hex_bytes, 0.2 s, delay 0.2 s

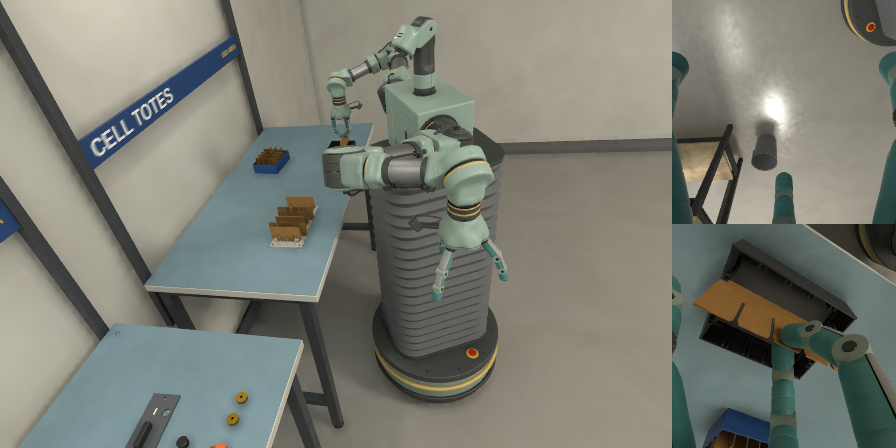R -82 826 1780, -1 100 0, -24 0 -97, 51, tips 0 -87 145, 8 2 145, -5 2 145. L 170 632 640, 0 100 0, -24 0 97, 142, tips 0 82 147, 71 -41 147, -71 -41 147. Base. Camera 934, -8 59 80, 99 14 0

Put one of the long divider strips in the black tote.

800800800800800800A91800800800800800800800800800800800800800800800000800800800800800800800800800800800800
